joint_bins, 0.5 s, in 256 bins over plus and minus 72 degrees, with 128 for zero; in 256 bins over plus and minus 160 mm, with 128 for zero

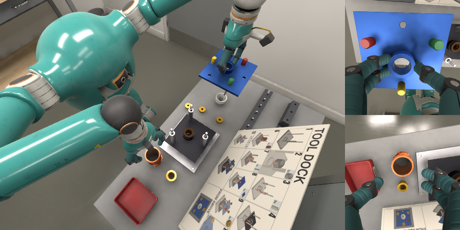R joints 139 70 -90 111 114 -86 -15, 461 -140 150, 1 1 -100, 10 99 1, 62, tips 0 -40 145, 12 39 146, -12 39 147. L joints 140 69 -79 86 -66 107 -38, 520 201 258, 0 0 -100, 0 -100 0, 34, tips 0 26 144, 12 -26 147, -12 -25 146. Torso joints 364. Base. Camera 626 -185 634, -32 34 -88, 79 61 -6

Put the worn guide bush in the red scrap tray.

138 108 133 100 137 115 126 127 128 128 128 128 128 128 128 128 128 128 128 128 128 128 128 128 38 128 128 128 128 128 128 128 128 128 127 128 128 128
